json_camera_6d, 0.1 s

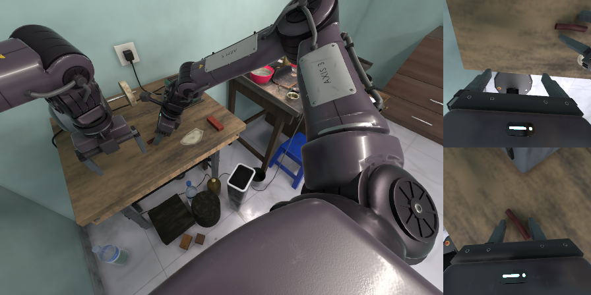R -242 -42 654, -56 58 60, -11 -77 63, 49. L -278 34 488, 0 64 77, 78 -48 40, 110. Camera 497, 0 -64 -77
{"right": {"position": [-0.242, -0.042, 0.654], "rotation": [-0.822, -0.286, -0.492, -0.112, -0.766, 0.633], "gripper": 0.049}, "left": {"position": [-0.278, 0.034, 0.488], "rotation": [-0.623, -0.604, 0.498, 0.782, -0.478, 0.399], "gripper": 0.110}}

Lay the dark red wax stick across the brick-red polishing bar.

{"right": {"position": [-0.242, -0.042, 0.654], "rotation": [-0.822, -0.287, -0.492, -0.111, -0.767, 0.632], "gripper": 0.009}, "left": {"position": [-0.278, 0.034, 0.488], "rotation": [-0.623, -0.604, 0.497, 0.782, -0.479, 0.398], "gripper": 0.110}}
